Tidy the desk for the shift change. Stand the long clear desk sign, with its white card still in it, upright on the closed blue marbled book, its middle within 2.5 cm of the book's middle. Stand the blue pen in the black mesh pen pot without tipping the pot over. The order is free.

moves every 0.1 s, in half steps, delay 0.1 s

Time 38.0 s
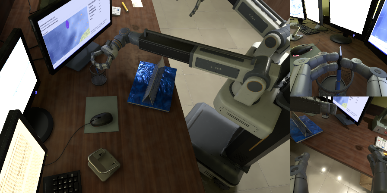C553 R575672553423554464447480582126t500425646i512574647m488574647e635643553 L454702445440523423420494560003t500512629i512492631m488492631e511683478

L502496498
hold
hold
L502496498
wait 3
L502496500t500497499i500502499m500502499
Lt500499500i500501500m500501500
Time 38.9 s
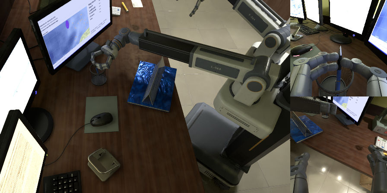C553 R575672553423554464447480582126t500425646i512574647m488574647e635643553 L454702444440523423420494560003t500512629i512492630m488492630e511683478

L504494502t500502500i500498500m500498500
L504494502t500503500i500497500m500497500
L504492502t500504500i500496500m500496500
L506488504t500503500i500495500m500495500
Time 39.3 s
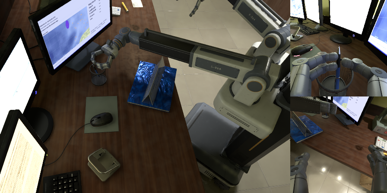C553 R575672553423554464447480582126t500425646i512574647m488574647e635643553 L455701445440523423420494560007t500514630i512490631m488490631e512682478

L516474512502500502500t500511501i500488500m500488500
L525460519502500504500t500502500i500496500m500496500
L535444525504498506500t500509501i500490500m500490500
L539436529504498506500t500501499i500497500m500498500
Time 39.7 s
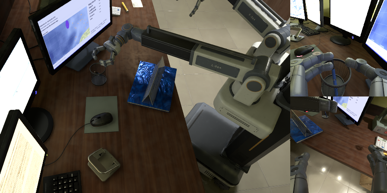C553 R575672553423554464447480582126t500425646i512574647m488574647e635643553 L457697447440523423421493560022t500521630i512482631m488482631e515679480

L537438529504498506500t500510500i500489500m500490500
L531448523504498506500t500510500i500488501m500488501
L518466515t500509501
L510482506
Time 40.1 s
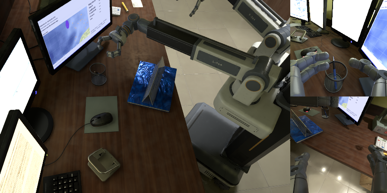C553 R575672553423554464447480582126t500425646i512574647m488574647e635643553 L464685453440523423420488559039t500529630i512473631m488474631e521669484

L504494502
L502496500
hold
hold
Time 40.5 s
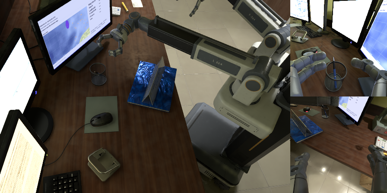C553 R575672553423554464447480582126t500425646i512574647m488574647e635643553 L466683454440523423420487559049t500534631i512467632m488467632e522667485

hold
hold
hold
hold
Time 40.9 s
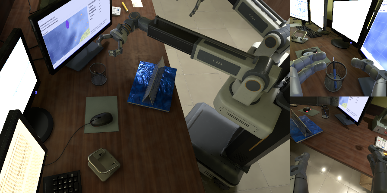C553 R575672553423554464447480582126t500425646i512574647m488574647e635643553 L465683454440523423420487559049t500534631i512467632m488467632e522667485

hold
hold
hold
hold
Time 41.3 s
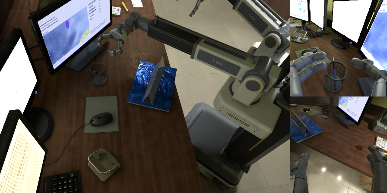C553 R575672553423554464447480582126t500425646i512574647m488574647e635643553 L465683454440523423420487559049t500534631i512467632m488467632e522667485

done
